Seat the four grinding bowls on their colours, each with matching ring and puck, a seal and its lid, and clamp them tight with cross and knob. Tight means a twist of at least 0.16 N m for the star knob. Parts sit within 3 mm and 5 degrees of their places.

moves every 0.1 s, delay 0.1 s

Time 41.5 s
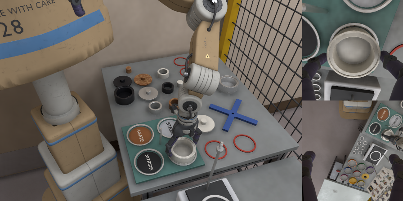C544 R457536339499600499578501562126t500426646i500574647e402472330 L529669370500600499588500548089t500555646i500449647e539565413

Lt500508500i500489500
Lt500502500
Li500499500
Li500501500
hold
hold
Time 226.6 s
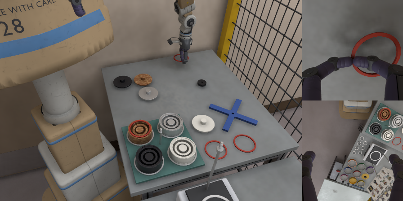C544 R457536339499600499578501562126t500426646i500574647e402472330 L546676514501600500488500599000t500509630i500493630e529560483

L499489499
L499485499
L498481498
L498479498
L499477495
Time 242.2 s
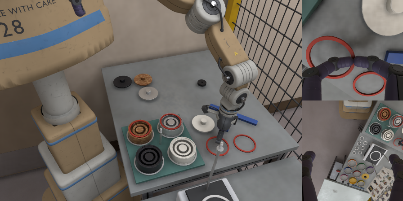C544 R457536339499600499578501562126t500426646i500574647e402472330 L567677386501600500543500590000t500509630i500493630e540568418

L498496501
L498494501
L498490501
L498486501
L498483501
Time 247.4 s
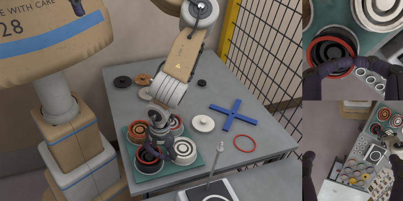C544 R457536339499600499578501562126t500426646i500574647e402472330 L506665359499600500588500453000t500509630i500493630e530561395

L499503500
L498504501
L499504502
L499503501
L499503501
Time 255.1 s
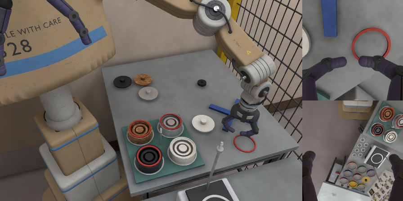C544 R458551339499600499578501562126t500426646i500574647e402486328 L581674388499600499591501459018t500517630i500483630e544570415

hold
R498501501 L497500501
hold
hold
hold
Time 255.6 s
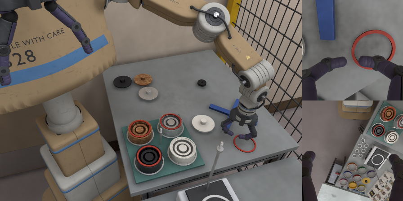C544 R457555339500600499578501562126t500426646i500574647e402491330 L581678388499600499591500459018t500517630i500483630e544575416

L498500501
L498503501
L498505501
L498506501
L498506501
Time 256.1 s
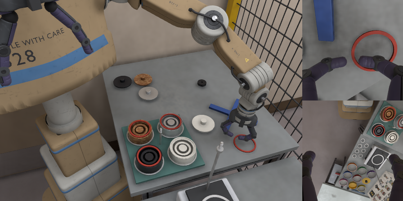C544 R457555339499600499578501562126t500426646i500574647e402491330 L581679388499600499591501459018t500517630i500483630e543577414

L498505501
L498503501
L498502502
L497501501
L497501501
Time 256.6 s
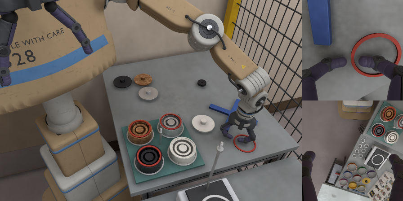C544 R457555339499600499578501562126t500426646i500574647e402491330 L581683388499600500591501459018t500517630i500483630e540581411

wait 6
Lt500501501
hold
hold
Lt500495500i500505500
hold
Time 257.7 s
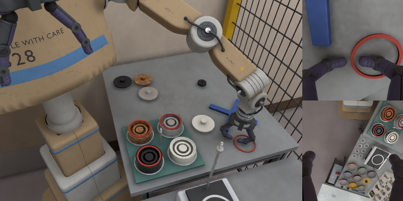C544 R457555339499600499578501562126t500426646i500574647e402491330 L581684388499600499591500459018t500517630i500483630e540582411

hold
Lt500497500i500505500
Lt500497500i500504500
Li500504500
Lt500497500i500505500
Lt500497500
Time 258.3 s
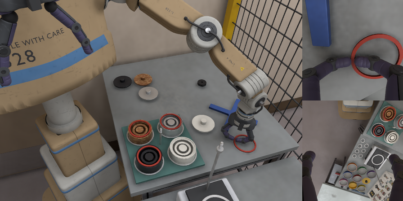C544 R457555339499600499578501562126t500426646i500574647e402491330 L581684388499600499591500459002t500510630i500491630e540582411

Lt500501500i500500501
Lt500499499i500502498
R498500500 Lt500498498i500504497
L497497501
L497494501t500497499i500504498
L497491502
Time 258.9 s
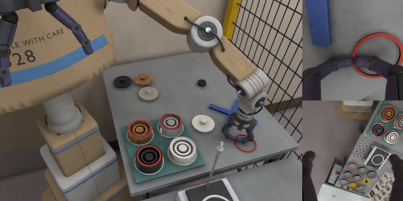C544 R458555339499600499578501562126t500426646i500574647e402491330 L581684388499600500591501459001t500510629i500493630e540581411

L497489501
L497488501
L497488500t500497498i500505498
L498488501
L497488501
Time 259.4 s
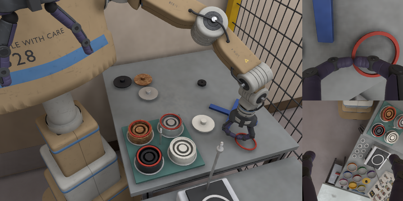C544 R457555339499600499578501562126t500426646i500574647e402491330 L581679388499600499591500459000t500510630i500493630e543577415

L497490501
hold
hold
hold
L497495501
L497492501
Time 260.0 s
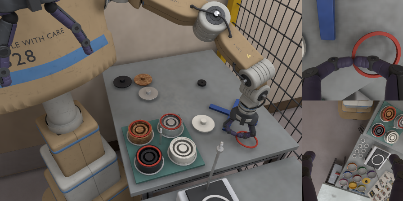C544 R457555339499600499578501562126t500426646i500574647e402491330 L581677388499600499591500459000t500510630i500493630e545574416

L497489501
L497486501
L498483501
L497480501500499500500
L495477499500497500500
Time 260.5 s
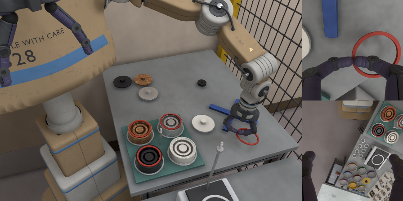C544 R457555339499600499578501562126t500426646i500574647e402491330 L581672388499600499591500459000t500510630i500493630e547570420

L490477498500494500500
L486480495500491500500
L483485493500488500500e501498506
L480491492500485501500
L479495491500483501500
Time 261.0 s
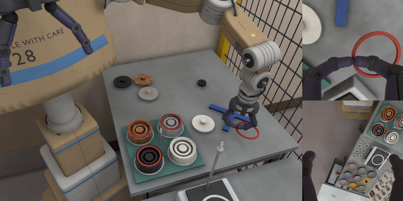C544 R457555339499600499578501562126t500426646i500574647e402491329 L576662386500600499596499470000t500510630i500493630e549565426

L477496490500483500500
L476496490501482500500
L476496490500481500500
L474496489500481501500
L474496489500482501500
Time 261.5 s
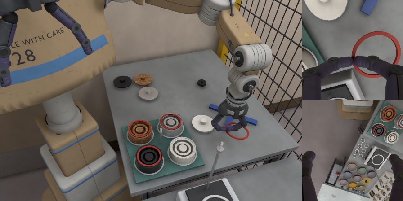C544 R457555339499600499578501562126t500426646i500574647e402491329 L566661381500600499600500503000t500510630i500493630e549566427

L473496488500481500500
L474496488500481500500
L475497489500481500500e498501490
L476498490500482501500
L476497490500482501500e498499488
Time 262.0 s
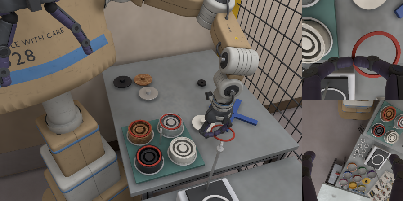C544 R457555339499600499578501562126t500426646i500574647e402491329 L554660375501600499593500536000t500510630i500493630e548568424

L476497490500482500500
L478497491500484500500e498496487
L478498491500485500500e498494486
L479498492500485500500
L479498492500485500500e496499487
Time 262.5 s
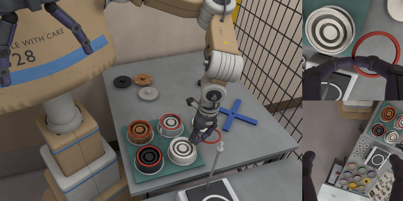C544 R457555339499600499578501562126t500426646i500574647e402491330 L543659370501600499579500562000t500510630i500493630e547567418

L481499493500487501500
L482499493500488501500i500502499e496499488
L482500493500489500500t500498498
L483499493500489500500e496499488
L484498494500490500500
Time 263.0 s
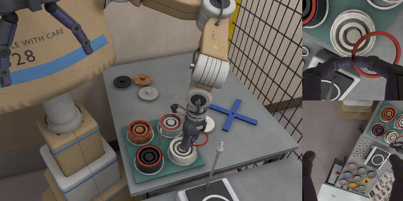C544 R457555339499600499578501562126t500426646i500574647e402491330 L534660366500600500562500579000t500510630i500493630e546567413

L487498495500491500500
L488499495500492500500
L489502496500492500500
L489504496500493500500e496501491
L491506497500495500500
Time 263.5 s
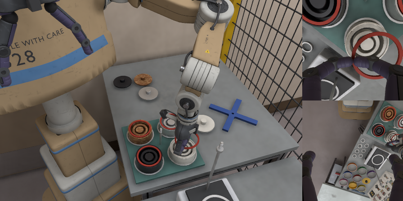C544 R457555339499600499578501562126t500426646i500574647e402491330 L527660363500600500548500588000t500510630i500493630e544568409

L493507498500497500500e496500492
L496507499500498500500
L498505499
L498504500
L498502501
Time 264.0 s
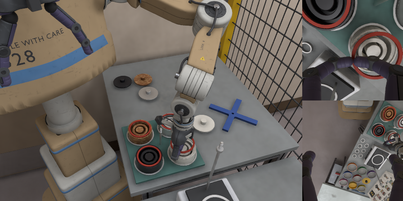C544 R457555339499600499578501562126t500426646i500574647e402491330 L525664362500600500543500591000t500510630i500493630e542568406

L499501501
hold
hold
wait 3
L500498499
hold
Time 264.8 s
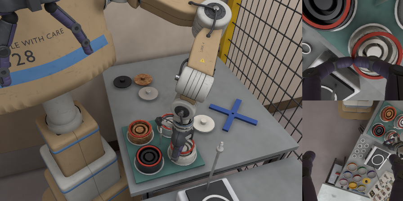C544 R457555339499600499578501562126t500426646i500574647e402491330 L525665362500600500543500590000t500510629i500493630e542569406

hold
hold
L499500500501500502500
L500500500502500504500
L500501501503500506500
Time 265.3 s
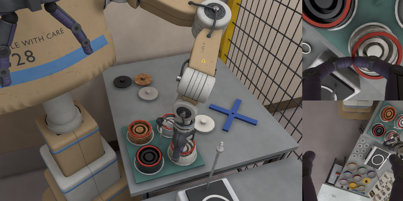C544 R457555339499600499578501562126t500426646i500574647e402491330 L525666362498600501543500590000t500510629i500493630e542569405

L500502501503500506500
L500503500502500504500
L499503500501500502500
L499504500
L499503501
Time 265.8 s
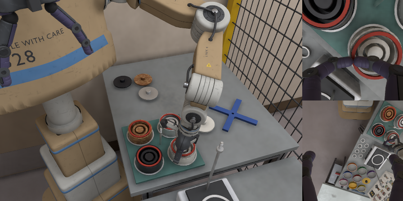C544 R457555339499600499578501562126t500426646i500574647e402491330 L526668362491599505543500590000t500510629i500493630e541570404

L498502501
L498501501
hold
hold
hold
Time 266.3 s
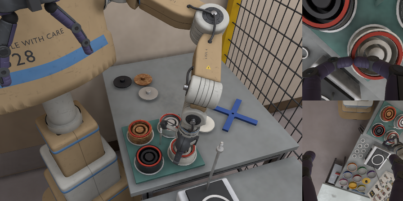C544 R457555339499600499578501562126t500426646i500574647e402491330 L526669362491599504543500590000t500509629i500493630e540571404

Lt500499500i500501500
Lt500500501i500501500
Lt500502500i500498500
Lt500505500i500495500
Lt500507500i500490500
Lt500506500
